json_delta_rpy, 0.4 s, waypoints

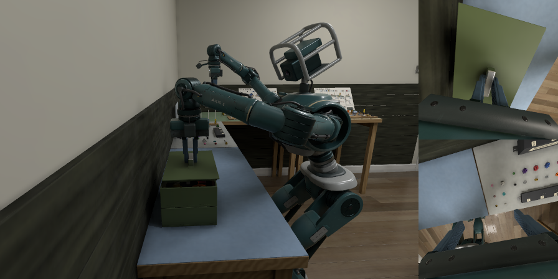R 382 -335 319, 0 0 -100, 0 -100 0, 110. L 513 311 156, -1 0 -100, -100 0 1, 15. Base. Camera 506 1009 400, -7 -96 -26, -100 7 0

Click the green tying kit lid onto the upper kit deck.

{"right": {"position": {"x": -0.5, "y": -0.2, "z": 0.2}}, "left": {"position": {"x": 6.2, "y": 2.6, "z": -0.4}, "rotation": {"roll": 0.2, "pitch": -0.4, "yaw": 0.0}, "grip": 0.07}, "base": {"forward": 0.0, "left": -0.1, "turn_left": 0.0}}
